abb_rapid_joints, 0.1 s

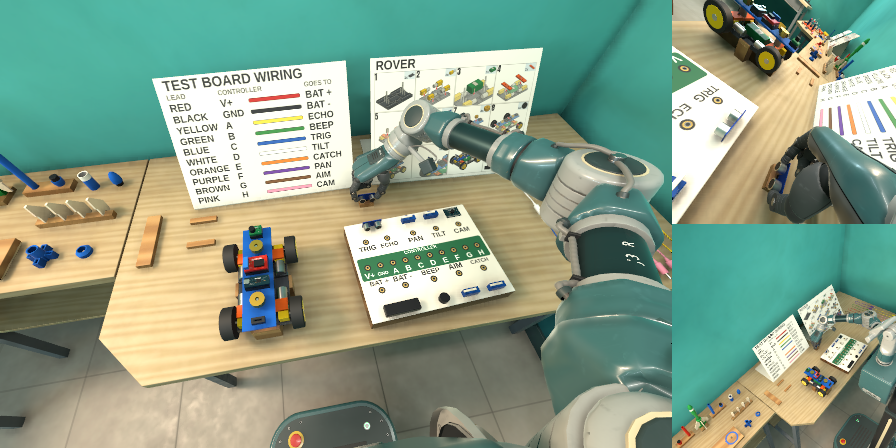R joints 74 43 -89 66 120 -64 -80, 592 -173 790, 0 0 -100, 0 100 0, 23, tips 15 21 124, 15 73 125, 6 43 67, -9 41 60, -21 39 54. Torso joints 642. Base. Head -10 54. Camera 126 -16 1353, 57 -9 -82, -17 -99 0
MoveAbsJ [73.5,42.8,-89.0,65.9,120.4,-64.3,-79.6], vmax, fine, tool0;
g_MoveTo 22.6;
Set_thumb [15.2,20.6,124.1];
Set_index [15.3,73.2,125.3];
Set_middle [6.4,43.3,67.3];
Set_ring [-9.5,40.5,60.0];
Set_little [-20.9,39.5,54.2];
Set_torso [642.3];
Set_base [0.0,0.0,0.0];
Set_head [-9.6,54.4];

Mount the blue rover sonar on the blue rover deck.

MoveAbsJ [73.8,43.0,-88.9,66.2,120.4,-64.5,-79.4], vmax, fine, tool0;
g_MoveTo 7.5;
Set_thumb [16.0,26.0,123.0];
Set_index [16.0,66.9,124.2];
Set_middle [6.4,44.3,66.3];
Set_ring [-9.5,41.3,58.6];
Set_little [-20.5,40.1,53.5];
Set_base [0.1,0.0,0.0];
Set_head [-9.7,54.4];
